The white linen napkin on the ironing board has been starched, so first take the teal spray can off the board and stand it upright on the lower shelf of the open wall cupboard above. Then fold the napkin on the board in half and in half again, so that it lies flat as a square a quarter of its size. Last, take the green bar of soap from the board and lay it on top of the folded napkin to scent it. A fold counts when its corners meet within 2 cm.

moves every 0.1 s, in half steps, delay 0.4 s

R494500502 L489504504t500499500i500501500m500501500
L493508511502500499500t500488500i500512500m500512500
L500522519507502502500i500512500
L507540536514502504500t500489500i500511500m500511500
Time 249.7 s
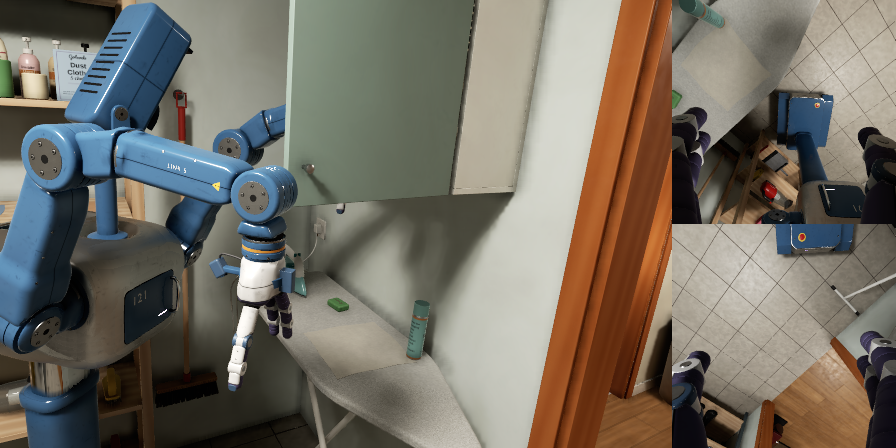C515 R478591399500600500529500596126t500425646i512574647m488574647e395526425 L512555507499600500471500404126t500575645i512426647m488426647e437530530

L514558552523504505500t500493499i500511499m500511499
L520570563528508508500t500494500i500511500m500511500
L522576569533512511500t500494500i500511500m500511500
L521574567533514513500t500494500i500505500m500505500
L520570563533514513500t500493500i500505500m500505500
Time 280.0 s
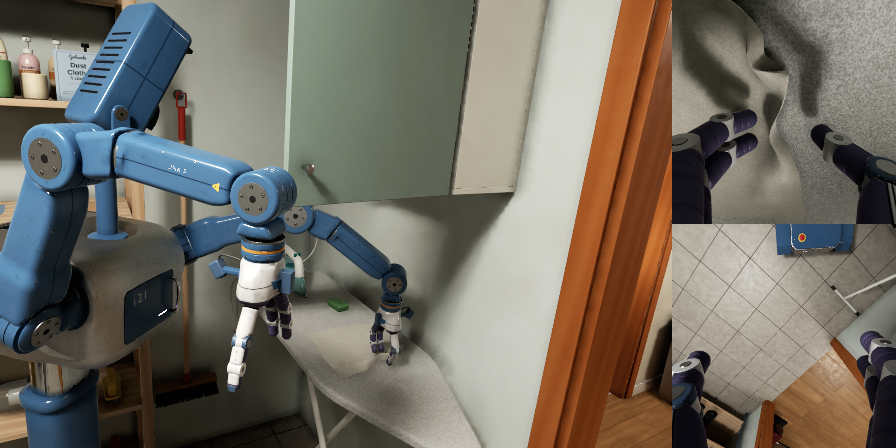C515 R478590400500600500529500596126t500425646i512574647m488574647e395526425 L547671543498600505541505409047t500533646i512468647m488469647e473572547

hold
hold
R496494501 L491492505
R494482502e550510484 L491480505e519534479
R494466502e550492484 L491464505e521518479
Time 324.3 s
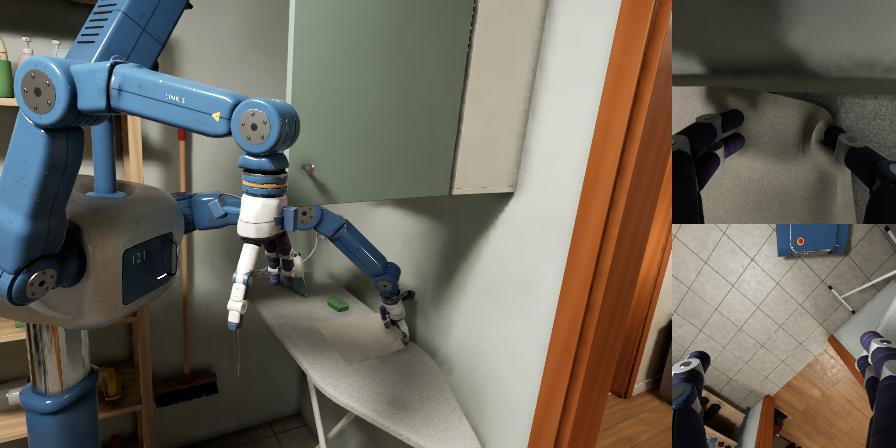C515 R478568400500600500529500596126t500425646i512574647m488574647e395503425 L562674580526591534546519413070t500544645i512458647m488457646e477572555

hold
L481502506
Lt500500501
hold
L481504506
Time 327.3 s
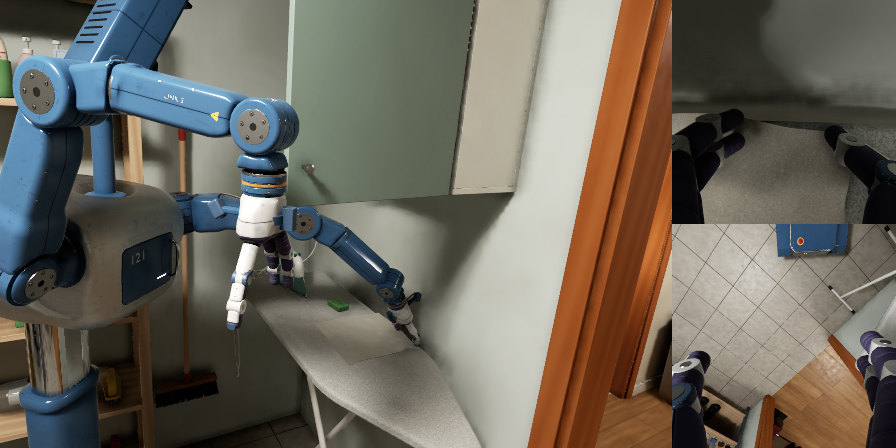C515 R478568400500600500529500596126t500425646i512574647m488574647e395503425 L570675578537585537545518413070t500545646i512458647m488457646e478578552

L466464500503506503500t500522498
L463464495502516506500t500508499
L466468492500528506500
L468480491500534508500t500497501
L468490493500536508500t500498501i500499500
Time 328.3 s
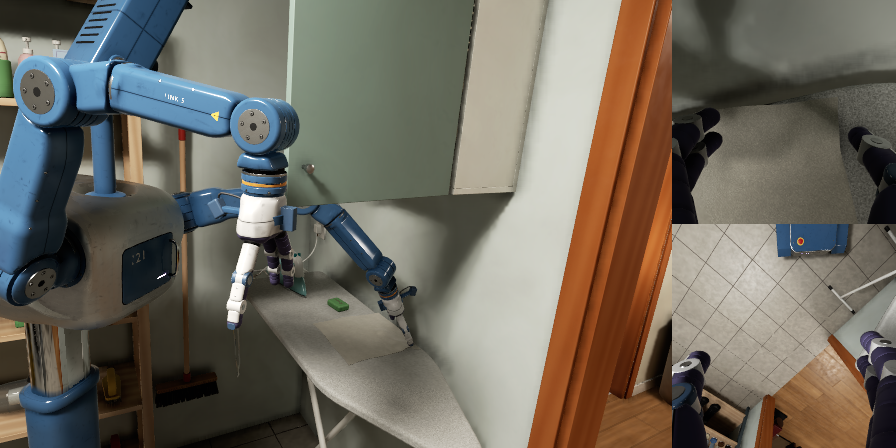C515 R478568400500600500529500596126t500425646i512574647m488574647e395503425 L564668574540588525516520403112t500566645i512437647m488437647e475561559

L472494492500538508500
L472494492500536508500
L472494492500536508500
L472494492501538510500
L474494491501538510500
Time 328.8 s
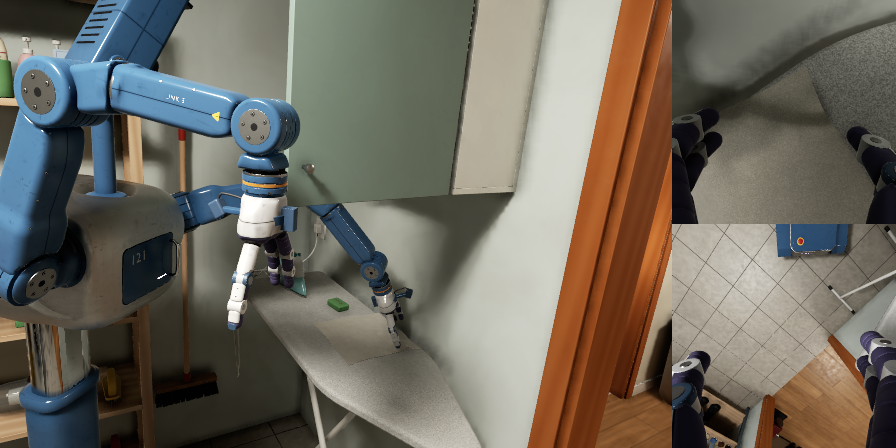C515 R478568400500600500529500596126t500425646i512574647m488574647e395503425 L559668570539592510480519404112t500565646i512436647m488437647e472557565

L477494493500538508500
L477494493500536508500
L477494493499538509500
L477494493499538511500
L475496493501538510500
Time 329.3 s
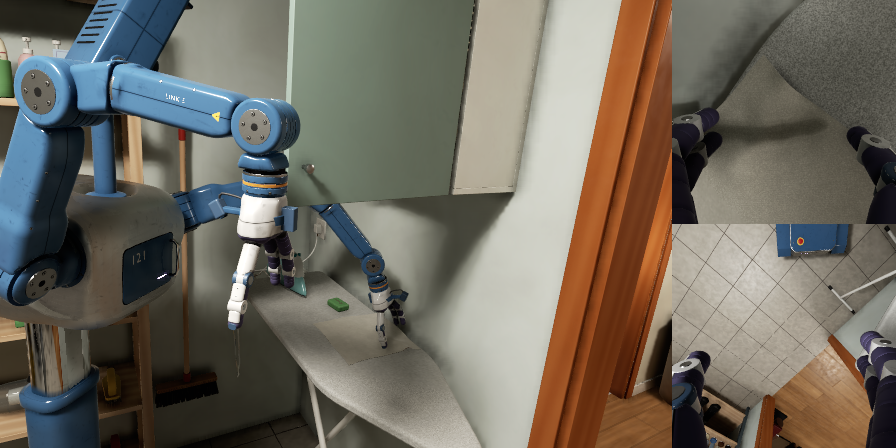C515 R478568400500600500529500596126t500425646i512574647m488574647e395503425 L555668566533594496447515416111t500565646i512436647m488437647e471556568

L477496493500538508500
L477494493500536508500
L477502493500534508500
L479516494500530508500
L484528497500520506500
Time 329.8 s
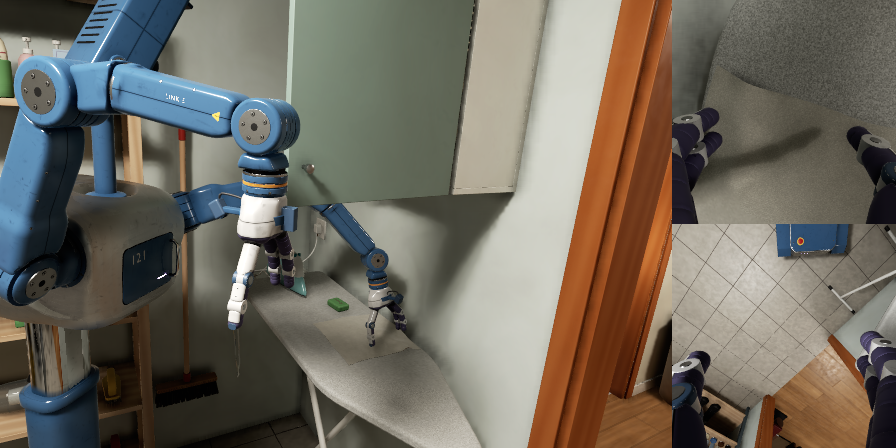C515 R478568400500600500529500596126t500425646i512574647m488574647e395503425 L550668562521597486420509440111t500565646i512436647m488437647e471557568

L490534501501508502500
L491532505500502500500
L492524507
L492512507
hold
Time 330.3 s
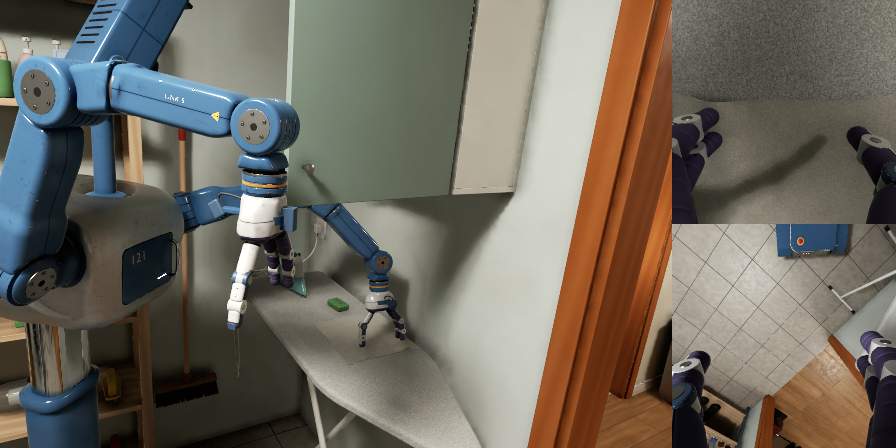C515 R478568400500600500529500596126t500425646i512574647m488574647e395503425 L547672559511598481407503463111t500565646i512436647m488437647e474563565

hold
hold
hold
hold
hold
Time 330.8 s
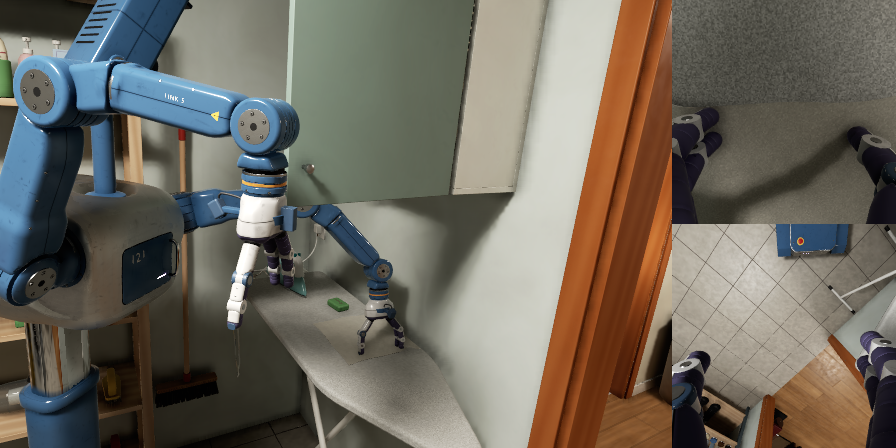C515 R478568399500600500529500596126t500425646i512574647m488574647e395503425 L547677559510597480407502463111t500565646i512436647m488436646e475567564

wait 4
L493500504
L494500502
L497500497t500499500
L501500491
L503498489502496499500
L504498486
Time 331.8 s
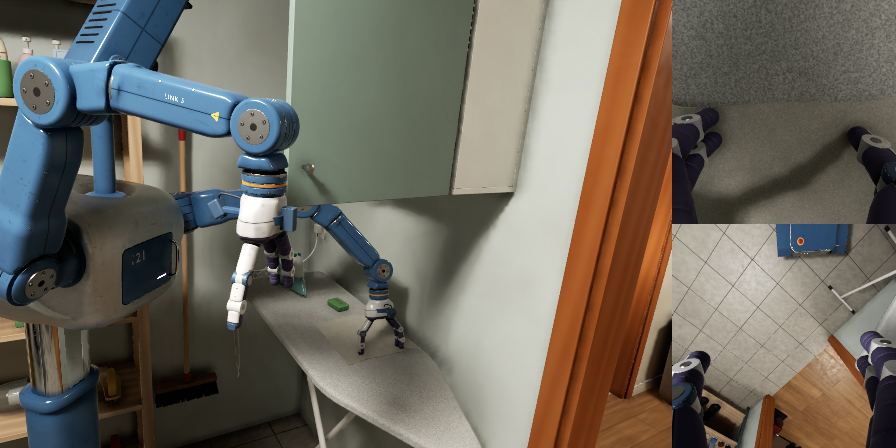C515 R478568400500600500529500596126t500425646i512574647m488574647e395503425 L547677559510597480407502463112t500565646i512436647m488436646e475567564

L505498484m500500501
L503498482
L502498480502496499500
L500498481
L498500480501496502500m500501500
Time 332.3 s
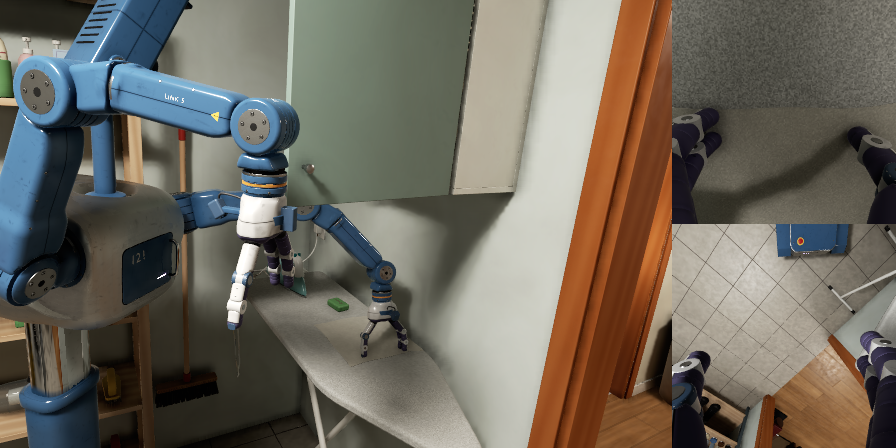C515 R478568400500600500529500596126t500425646i512574647m488574647e395503425 L549677555510598480407502463112t500565645i512436647m488436646e476568560

L497500482
L495500483
L490502482499498503500
L487504485
L483506486499498504500
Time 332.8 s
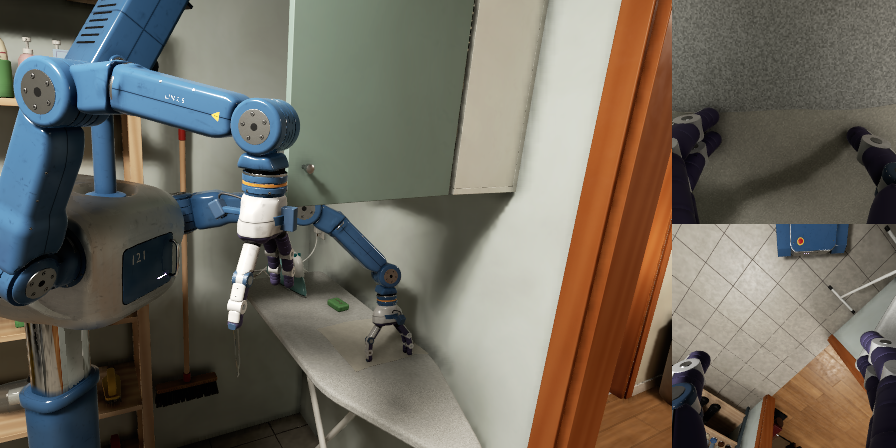C515 R478568400500600500529500596126t500425646i512574647m488574647e395503425 L552677549510598481408502461111t500565645i512436647m488436647e477570556

L480508490
L477512493t500501500
hold
L470512499
L469512501
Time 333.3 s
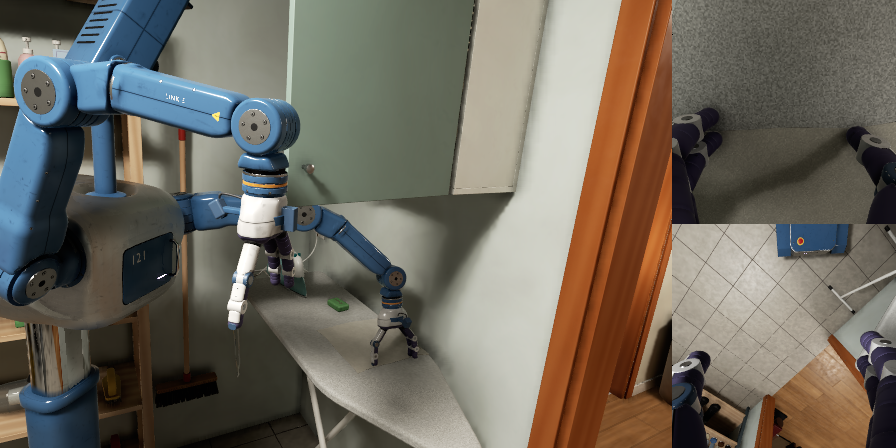C515 R478568400500600500529500596126t500425646i512574647m488574647e395503425 L555676544511598481408502460111t500564646i512436647m488437647e478572552

hold
hold
L473492502501498504500
L474472504m500501500
L472450517504496505500
L466438532508496506500
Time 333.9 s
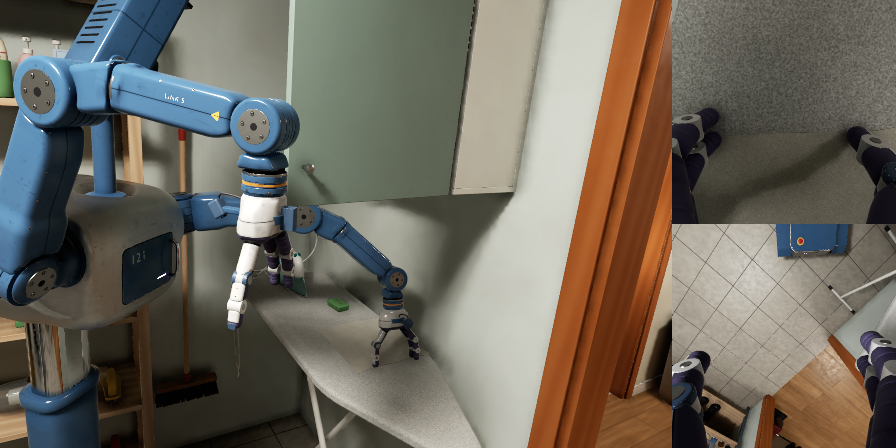C515 R478568400500600500529500596126t500425646i512574647m488574647e395503425 L556677544511597480408502460111t500564646i512436647m488436647e478573552

L461432550511494509500
L457440562514492512500
L459450557514490512500
L464462547512492511500
L472476532509496508500
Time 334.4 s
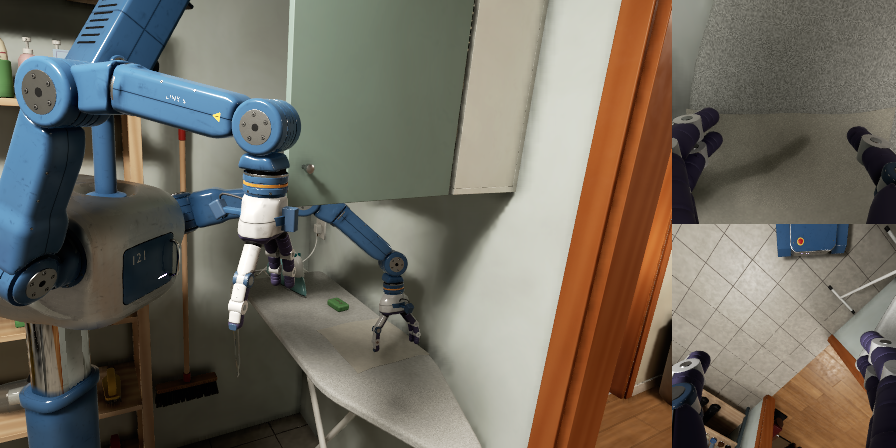C515 R478568399499600500529500596126t500425646i512574647m488574647e395503425 L554662550510598486410503457112t500565646i512436647m488437647e475559557

L481484521
L489490512503498501500
hold
hold
hold
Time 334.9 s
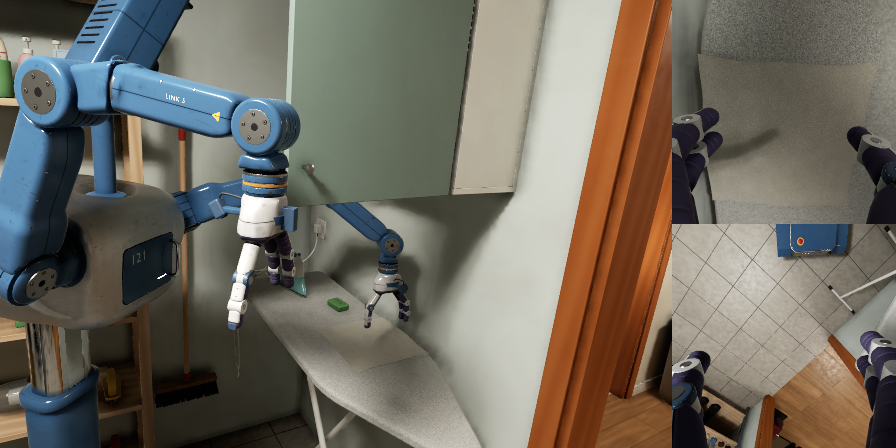C515 R478568400499600500529500596126t500425646i512574647m488574647e395503425 L548653559504600494412500453112t500565646i512436647m488437647e472552562

hold
L490496507502504499500t500494500i500506500m500505500
L488498508502510499500t500488500i500512500m500511500
L488498510502518499500i500512500m500511500
L489500512503528501500t500492500i500512500m500511500
L487500512504538501500t500495500i500512500m500511500
L487502512504548499500t500495500i500512500m500511500
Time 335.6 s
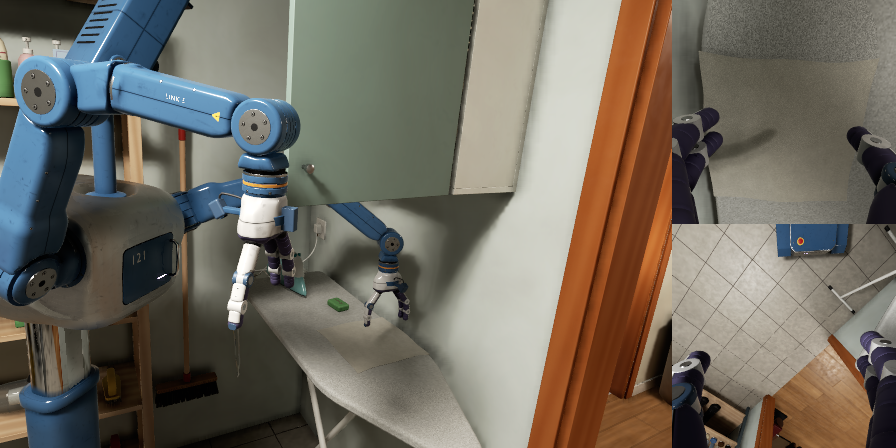C515 R478568400500600500529500596126t500425646i512574647m488574647e395503425 L548653560504600494410501456106t500562646i512439647m488439647e472552562

L486502517504558499500t500494500i500512500m500512500
L483504520504568499500t500492500i500512500m500512500
L483504520506576498500t500491500i500505500m500510500
L483506520506582498500t500491500i500505500m500505500
L481506521506584500500t500490500m500503500
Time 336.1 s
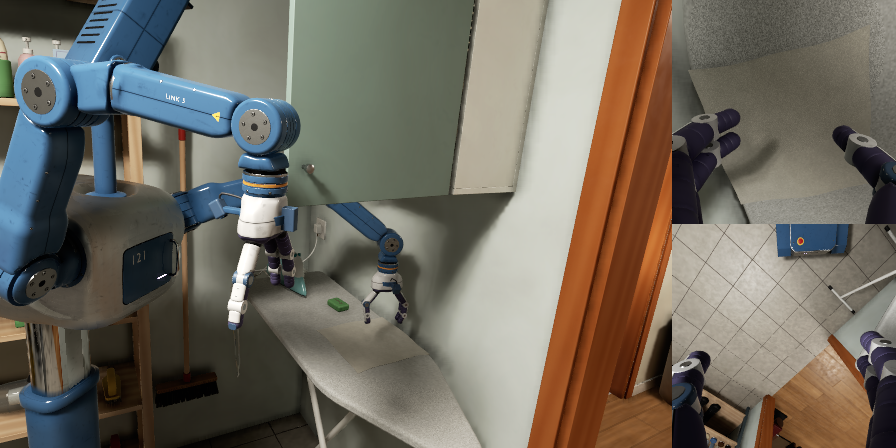C515 R478568400500600500529500596126t500425646i512574647m488574647e395503425 L547654562502600495401501489076t500551646i512458647m488456647e472553563

L481506521506584500500t500497499i500505499m500504499
L483504520506584498500t500486497i500513497m500513497
L484504522504584499500t500496499i500503499m500503499
L482504522504584499500t500484497i500510498m500509498
L482506522502586499500t500502502i500494502m500494502
